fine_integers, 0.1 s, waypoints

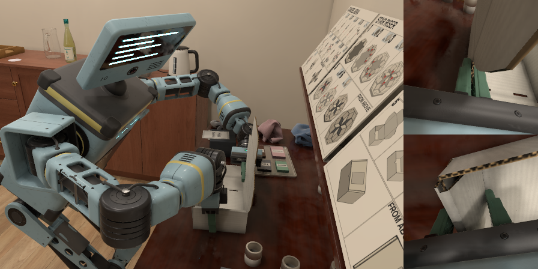R 501 -130 25, 10 1 -99, -11 99 0, 45. L 573 81 58, 9 -92 -37, -99 -11 3, 2. Base. Camera 609 -873 669, -18 88 -43, 98 22 4
50140,-13019,2484,-1723,30342,133,4531,57320,8124,5849,15824,-13954,10468,250,0,0,0

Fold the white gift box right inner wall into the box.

50158,-13023,2470,-1571,30378,114,4518,57312,8235,5851,15627,-14037,10417,0,24,-1,0
